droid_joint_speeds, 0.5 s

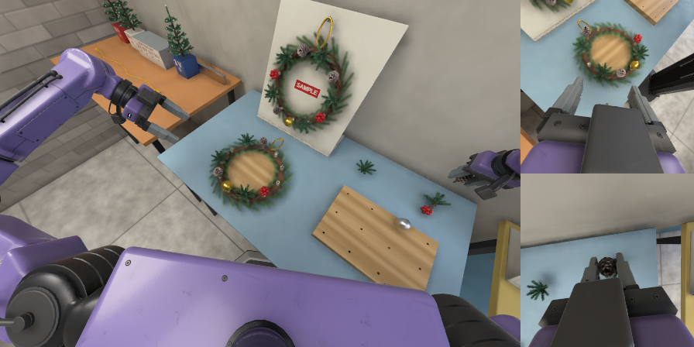R joints 129 101 60 107 -78 -99 68, 455 -562 118, 33 -19 -93, -51 -86 0, 33. L joints 114 82 74 102 -14 -96 -40, 462 297 206, 2 -71 -71, -100 -3 1, 84. Torso joints 633. Base. Camera 117 9 573, 51 7 -86, 13 -99 0

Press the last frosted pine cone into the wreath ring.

[-0.05, -0.13, 0.00, 0.49, 0.07, -0.08, 0.47, 0.73, 0.00, 0.00, 0.00, 0.00, 0.00, 0.00, 0.00, 0.10, 0.000, 0.000, 0.000, 0.000]
